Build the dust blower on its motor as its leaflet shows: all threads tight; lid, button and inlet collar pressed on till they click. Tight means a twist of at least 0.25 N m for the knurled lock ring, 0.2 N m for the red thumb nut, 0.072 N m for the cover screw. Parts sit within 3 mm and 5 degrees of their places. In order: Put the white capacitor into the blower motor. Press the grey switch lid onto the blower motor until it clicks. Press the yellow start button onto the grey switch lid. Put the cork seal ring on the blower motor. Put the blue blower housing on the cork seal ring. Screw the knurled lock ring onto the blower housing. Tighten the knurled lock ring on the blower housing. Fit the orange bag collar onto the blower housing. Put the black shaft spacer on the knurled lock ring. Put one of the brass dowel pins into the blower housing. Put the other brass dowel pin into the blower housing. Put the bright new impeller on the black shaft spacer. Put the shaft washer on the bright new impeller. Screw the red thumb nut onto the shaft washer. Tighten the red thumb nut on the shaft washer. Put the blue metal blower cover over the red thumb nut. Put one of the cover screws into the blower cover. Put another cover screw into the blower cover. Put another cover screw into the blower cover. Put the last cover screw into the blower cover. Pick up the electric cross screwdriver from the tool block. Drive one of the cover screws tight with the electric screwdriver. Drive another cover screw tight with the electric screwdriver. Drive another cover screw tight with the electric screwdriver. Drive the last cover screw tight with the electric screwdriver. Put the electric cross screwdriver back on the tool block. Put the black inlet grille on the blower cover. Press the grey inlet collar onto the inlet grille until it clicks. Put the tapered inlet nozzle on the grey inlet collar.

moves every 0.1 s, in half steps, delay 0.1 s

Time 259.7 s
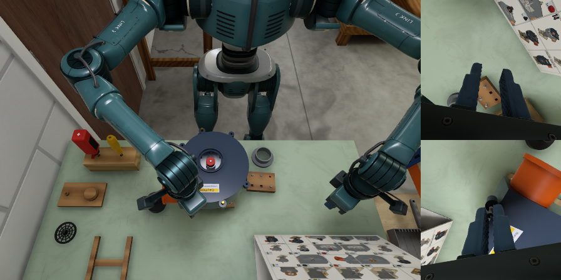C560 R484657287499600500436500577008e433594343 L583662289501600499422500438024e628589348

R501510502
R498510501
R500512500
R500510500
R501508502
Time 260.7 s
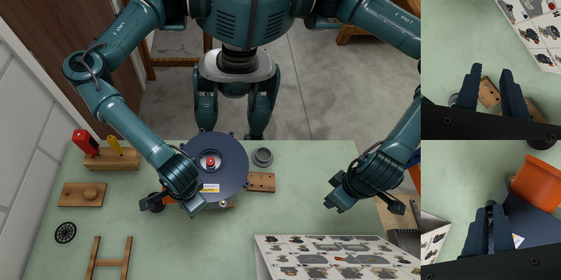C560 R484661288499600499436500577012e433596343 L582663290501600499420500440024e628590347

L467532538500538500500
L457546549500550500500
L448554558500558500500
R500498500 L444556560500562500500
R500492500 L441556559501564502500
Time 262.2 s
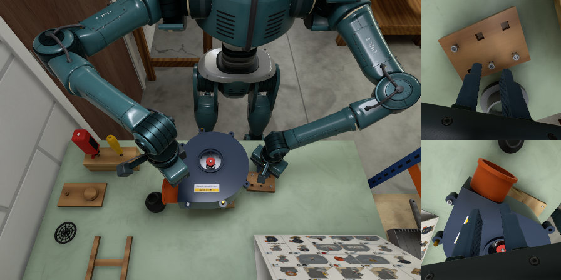C560 R473646303499600499436500577024e419589352 L545706328499600499425500566024e609610341

R473494537e472488529 L500522500
R486500522e485496516 L500512500
R494506510
R497508504
hold
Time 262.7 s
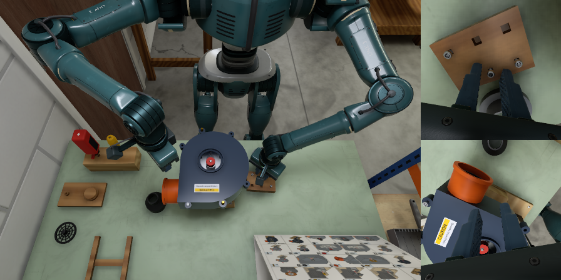C560 R468645310499600500436499577024e411588359 L545710329499600499425500566024e608614341

hold
hold
L500500500500500500476
hold
hold
hold
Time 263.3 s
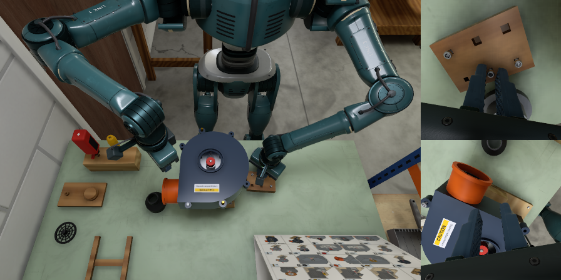C560 R468646310499600500436499577024e411588359 L545710328499600499425500566009e608614341

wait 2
L500498500
L500496500
L502490499
L500482500
L500472500
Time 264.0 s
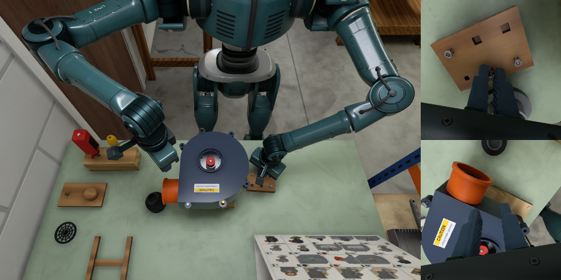C560 R468646310499600500436499577024e411588359 L545709328499600498425500566008e608613341

L501462497
L497446495
L495430494e507454492
L490416487500502500500
L485404483502504499500
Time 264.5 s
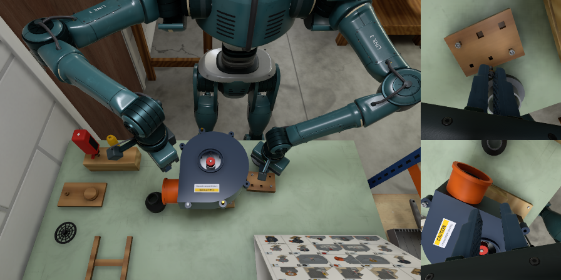C560 R468646310499600500436499577024e411588359 L545696327499600498425500566008e611605340

L483398479502504499500
L480396476500506500500
L472402469500506500500
L463410460500508500500
L458422449500510500500
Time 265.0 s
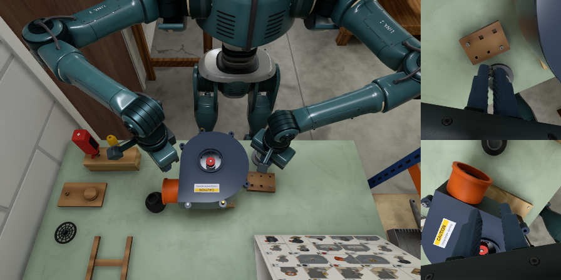C560 R468646310499600500436499577024e411588359 L539668321498600498428500569008e610591338

L453436443500510500500
L453454443500510500500
L456472448500510500500
L463488458500508500500
L476502474500506500500
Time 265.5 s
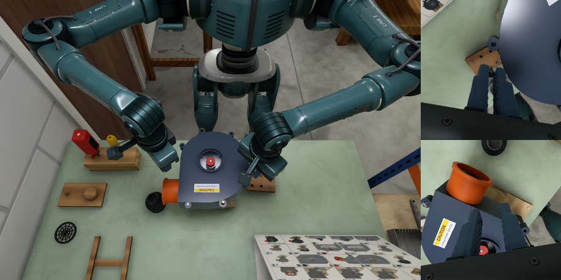C560 R468646310499600500436499577024e411588359 L527652307498600499435499576008e597585335

L489508485
L497508493
L499506498
hold
hold
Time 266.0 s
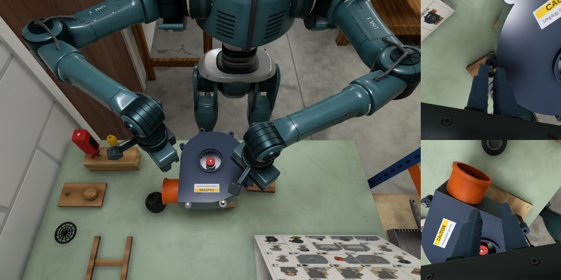C560 R468646310499600500436499577024e411588359 L523653303498600499437499578008e592587334

hold
hold
L503502501
L503506501
L501508502
L501510502
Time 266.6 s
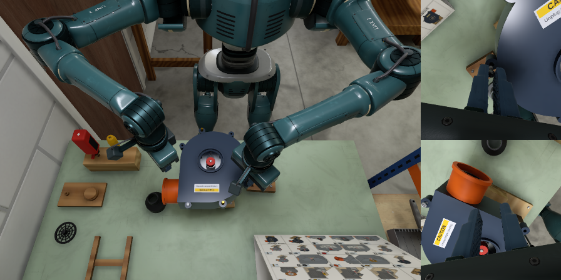C560 R468646310499600500436499577024e411588359 L524654303498600499437499578008e592587334

L501510502
L501510502
L500508500
L500510500
L502510499
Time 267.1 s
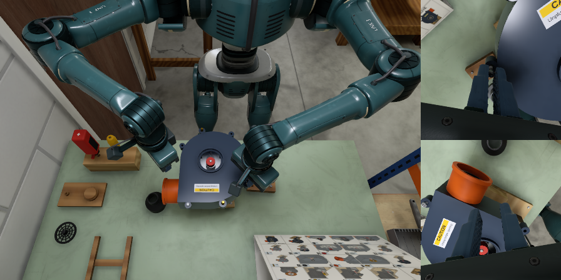C560 R468646310499600500436499577024e411588359 L524657303498600499437499578008e592588334

L502510499
L502512499
L501510502
L502508499
L502504499499500498500e498492501
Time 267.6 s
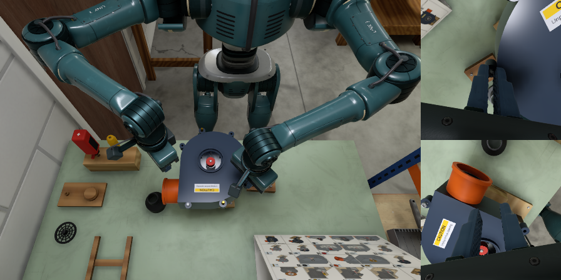C560 R468646310499600500436499577024e411588360 L524659303498600499437499578008e592590334

L500500500500500500500e500500500
L502500499500500500500
hold
hold
hold
hold
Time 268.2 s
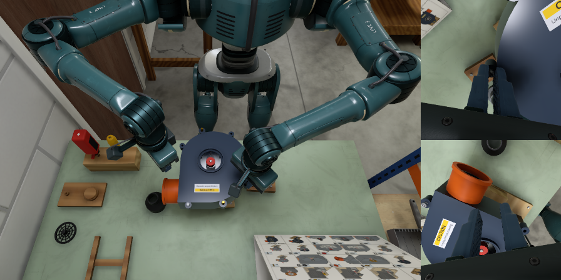C560 R468646310499600500436499577024e411588359 L524659303498600499437499578008e592590334

L502500499499500498514
L502500499499500498510
hold
hold
hold
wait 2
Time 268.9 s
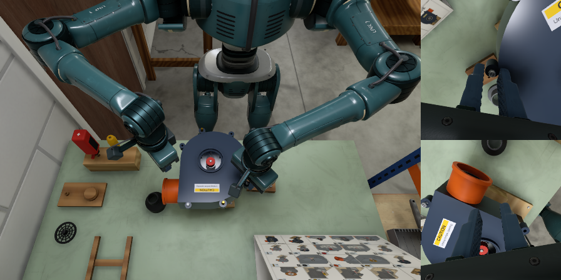C560 R468646310499600500436499577024e411588359 L524659303499600499437500578018e592590334

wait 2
L501498502
L501494502
R507496501 L500488500
R520490504498502501500 L500482500
R541482507499506503500 L511482499
R560478509499508503500 L525486501500500500506
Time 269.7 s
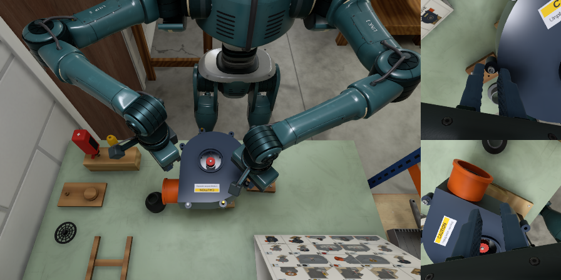C560 R470645311498600500436499577024e412587359 L524657303499600499437500578018e593588334

R579482509497510504500 L546494505
R591490510496512506500 L568504508
R602502514496512506500 L587520510
R607510516496512506500e588490447 L601530512
R609514515498514505500 L608534513
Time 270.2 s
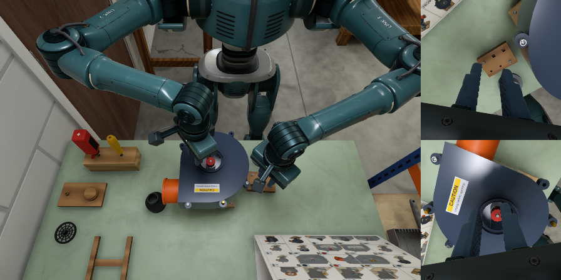C560 R492641313494600498444498583024e427585346 L539657305499600499437500578024e607587337

R611514514497514504500 L610532512e586508541
R609518515495512504500 L605530512e579504545
R601526517496512506500 L603534513e570506546
R589540515497512504500 L605536512
R578552512496510502500 L605532512500500500500
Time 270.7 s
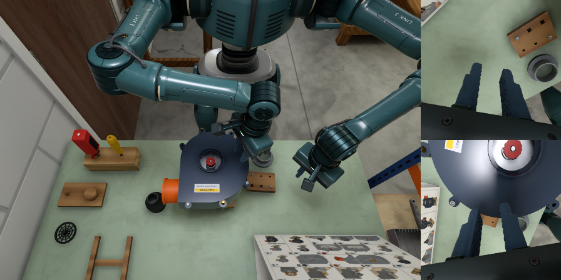C560 R522646318487599496455498590024e456585335 L569666308499600499437500578024e630590349

R564570510497508504500 L610530512
R549588506497506504500 L611528510
R541604503498504501500 L599526509
R536612501498504501500 L579524507
R533614504498504501500 L555522505
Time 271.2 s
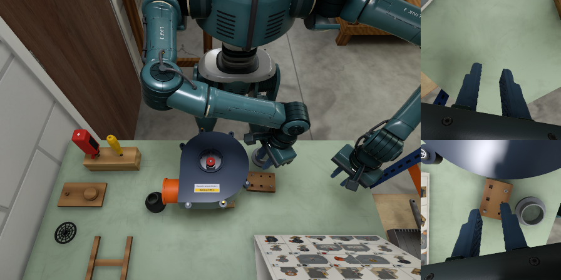C560 R539668320484599495462498593024e476597334 L598674311498600499437500578024e645593365

R533612509 L537522503
R528598507497502499500 L517516499
R521584501498504501500 L503508496
R513564499
R508546498
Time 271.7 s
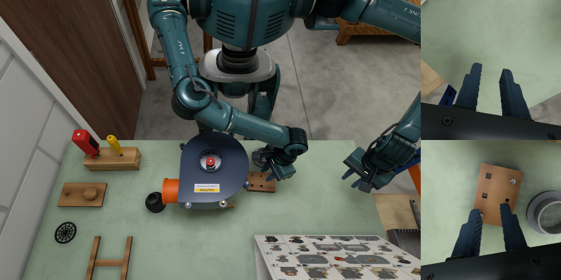C560 R547696321482598495466499594024e489613340 L607679311498600499437500578024e648595368

R504528498
R500514500 L500502500
hold
L500500500
hold
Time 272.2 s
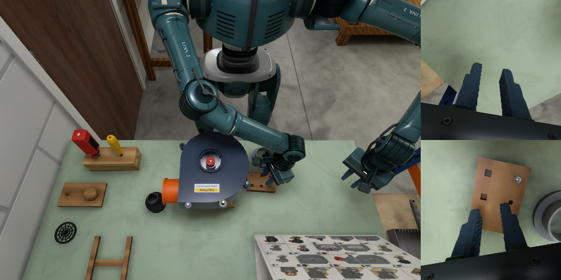C560 R548703321482598495466499594024e492618343 L607679311499600499437500578024e648595368

hold
B499498500
B495492500
B489484500
B486479500
B486479500
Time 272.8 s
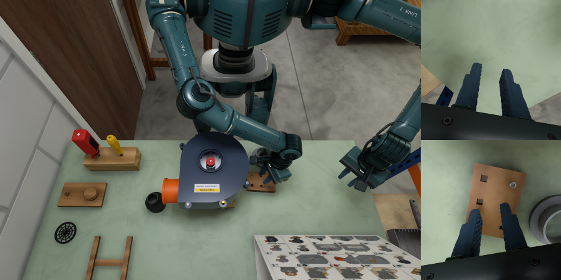C560 R545703323482598495466499594024e489618345 L604680313498600499437500578024e644595370

B490485500
B496493500
hold
hold
hold
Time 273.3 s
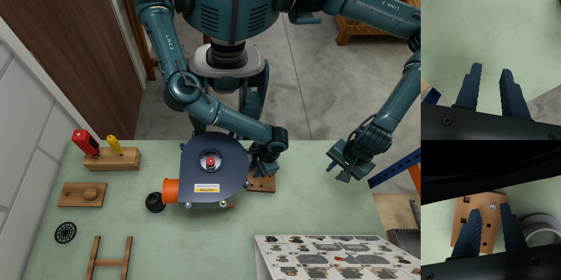C560 R538703328482598495466499594024e482618349 L597679318499600499437500578024e637595375

hold
hold
hold
R500508500
R498518501
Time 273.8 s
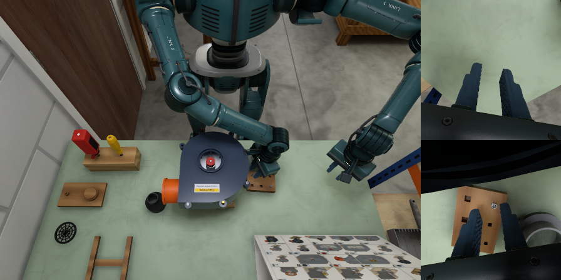C560 R538703328482598495466499594024e482618349 L597679318499600499437500578024e638595374

R499526503
R500528504
R500526504
R498518501
R498510501
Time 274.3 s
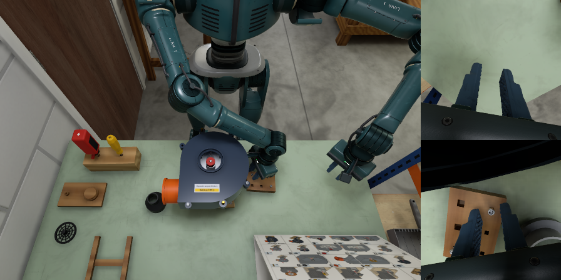C560 R538710329482598495466499594024e484621351 L597679318499600499437500578024e638595374

R500504500
hold
hold
R500498500500500500476
hold
R500500500
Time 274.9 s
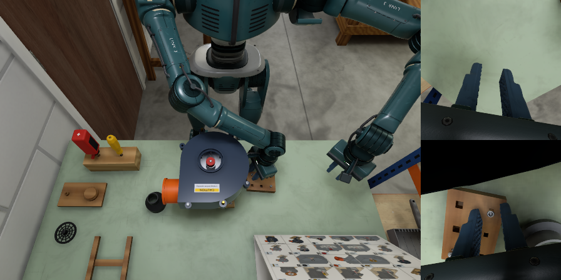C560 R538711329482598495466499594023e484622352 L597679318499600499437500578024e638595374

hold
hold
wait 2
R500498500
R500494500
R499488498
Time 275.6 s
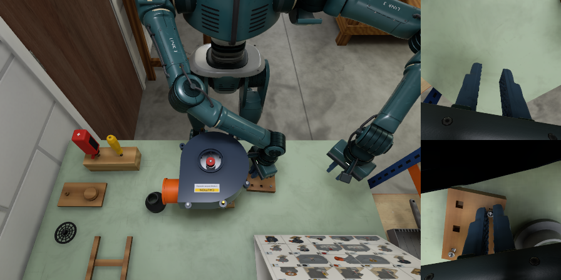C560 R538710329482598495466499594008e484622352 L597679318499600499437500578024e638595374

R497482499
R498474501
R498462501
R497444504500498500500
R492428506
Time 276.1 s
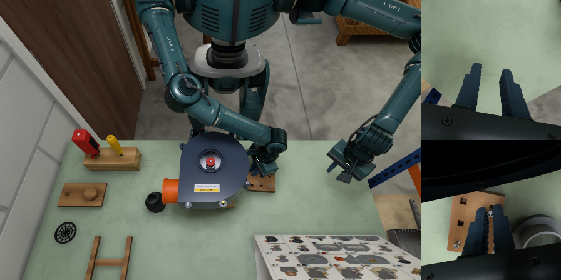C560 R537704329482598495466499594008e481618349 L597679318499600499437500578024e638595374

R485414509501498502500
R478404510501496502500
R480396514502496499500
R482392517502496499500
R476394520501494502500
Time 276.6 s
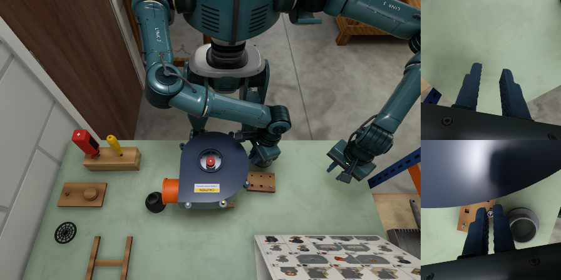C560 R533680331483598494463499593008e471603342 L597679318498600499437500578024e638595374

R469400523501492502500
R458416529501492502500
R450434535501490502500
R448460535503488501500
R451482532503490501500
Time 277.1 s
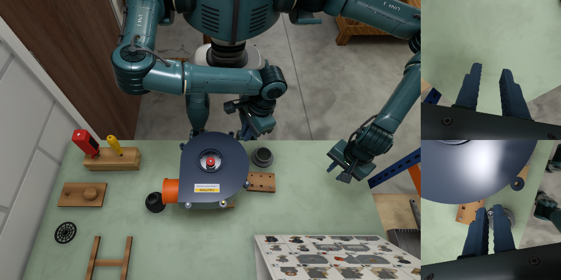C560 R523654339483598492456500590008e459588340 L597679318498600499437500578024e638595374

R464498522501492502500
R479508512
R489512505501498502500
R496510502
hold
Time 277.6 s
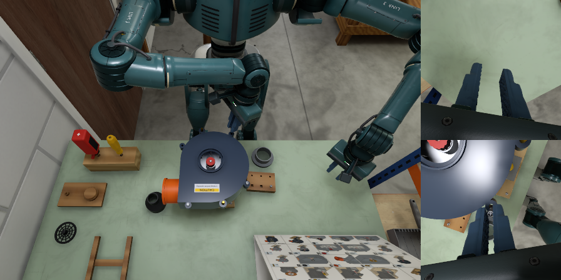C560 R515653344483598492450499587008e451587341 L597679318499600499437500578024e638595374

R502502499
hold
R500500500
hold
R500502500
R500504500
R502508499
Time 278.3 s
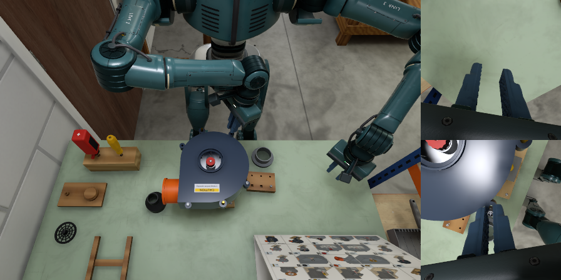C560 R515654344483598492450498587008e451588341 L597679318499600499437500578024e638595374

R502510499
R500510500
R500510500
R500510500
R500510500
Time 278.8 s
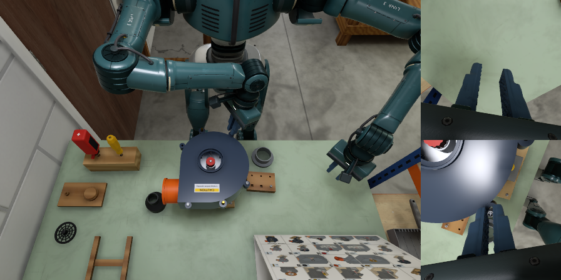C560 R515657344483598492450498587008e452589341 L597679318499600499437500578024e638595374

R500512500
R500512500
R500510500
R502508499
R499508498
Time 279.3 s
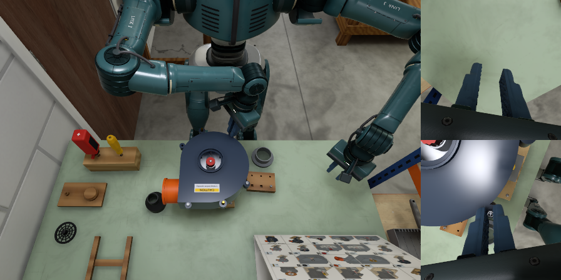C560 R515660344483598492450498587008e452591341 L597679318499600499437500578024e638595374

R500500500
hold
hold
hold
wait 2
R499500498499500498514 L496502500500506500500
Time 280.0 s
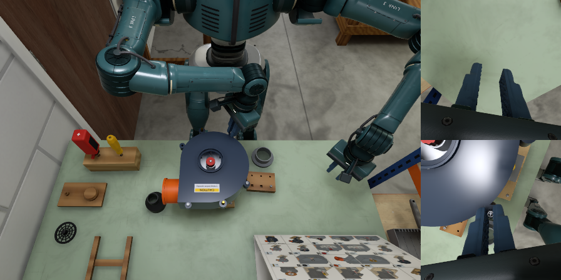C560 R515660344483598492450498587008e452591341 L597679318499600499437500578024e638595374

R499500498499500498510 L487506501500514500500
L474510501500524500500
L464516499500536500500
L454520497500548500500
L445524497500556500500
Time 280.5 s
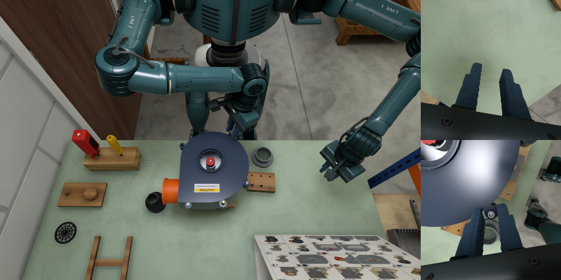C560 R515660344483598491450499587018e452591341 L590682318498600499457500590024e635596372

R500498500 L441526501500560500500
R502494499 L439526502500564500500
R502488499 L439524502500564500500e462508462
R499484498 L441524501500562500500
R490480498 L440524499500562500500
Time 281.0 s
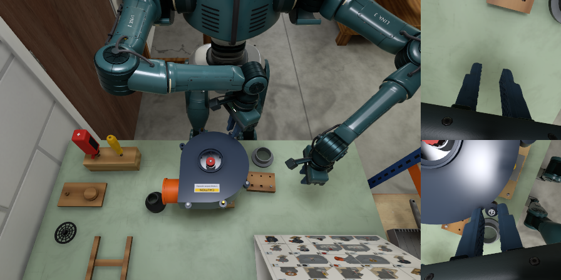C560 R515658343483598491450499587018e452590341 L574689319498600500515500599024e627600362

R478478499502502499540 L437530503501562502500
R457482503502506499540 L440530499499560503500
R434488505501508497538 L444530498500556500500
R412494506501510497500 L453530498500548500500
R397496502501512497500 L464532499500538500500
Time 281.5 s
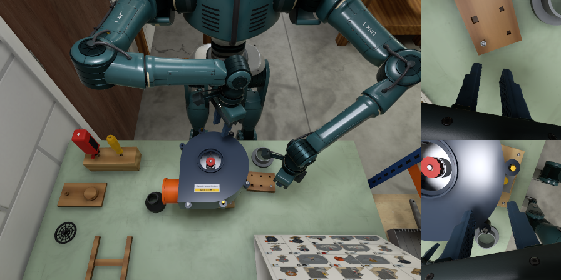C560 R504654344485599493454499589045e441587343 L559697320499600502566500575024e615605354

R389496499502512495500 L476536500498524501500
R386496498502512495500 L485538501498514501500
R386496498503514496500 L496536500
R385498499501514497500 L500534500
R383500500501514497500e404500601 L502524499
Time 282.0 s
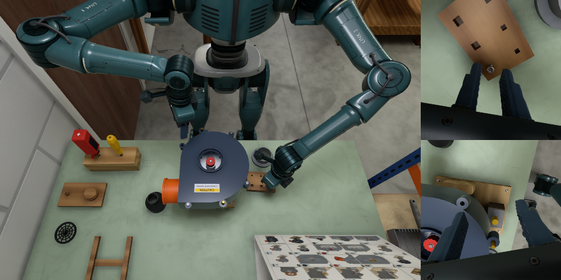C560 R472653344489599496466500594060e409587359 L555707320499600501578500563024e608611351

R383500500503514496500e414500609 L501512502
R383500500503514496500e428504614 Le496498497
R384500502501514497500 L502502499
R386504503501512497500 L499500498
R389506504501512497500
